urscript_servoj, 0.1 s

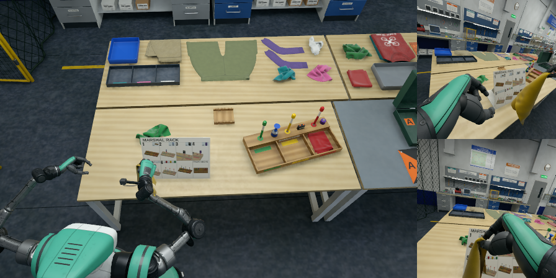R joints 67 37 -31 128 37 -89 72, 512 -80 417, 45 46 -77, 89 -20 41, 0, tips 15 38 125, 17 51 126, 6 45 63, -10 43 56, -22 42 50. L joints 83 87 -60 118 115 -43 39, 480 206 369, 4 -77 -63, -99 4 -11, 17, tips 15 -25 124, 15 -69 126, 6 -43 74, -10 -41 66, -21 -39 59. Torso joints 260. Base. Camera -113 -500 1725, 53 6 -84, 12 -99 0
servoj([1.1685, 0.6437, -0.5454, 2.2317, 0.6472, -1.5550, 1.2599]) # right
rq_move(255) # right
set_thumb([0.015, 0.038, 0.125]) # right
set_index([0.017, 0.051, 0.126]) # right
set_middle([0.006, 0.045, 0.063]) # right
set_ring([-0.010, 0.043, 0.056]) # right
set_little([-0.022, 0.042, 0.050]) # right
servoj([1.4454, 1.5098, -1.0551, 2.0509, 2.0120, -0.7520, 0.6736]) # left
rq_move(211) # left
set_thumb([0.015, -0.025, 0.124]) # left
set_index([0.015, -0.069, 0.126]) # left
set_middle([0.006, -0.043, 0.074]) # left
set_ring([-0.010, -0.041, 0.066]) # left
set_little([-0.021, -0.039, 0.059]) # left
set_torso([0.260])
set_base([0.000, 0.000, 0.0000])

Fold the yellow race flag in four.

set_thumb([0.020, 0.078, 0.104]) # right
set_index([0.025, 0.013, 0.102]) # right
set_ring([-0.011, 0.043, 0.056]) # right
set_little([-0.021, 0.041, 0.051]) # right
rq_move(210) # left
set_thumb([0.015, -0.024, 0.124]) # left
set_little([-0.021, -0.040, 0.059]) # left
set_base([-0.004, 0.048, -0.0139])
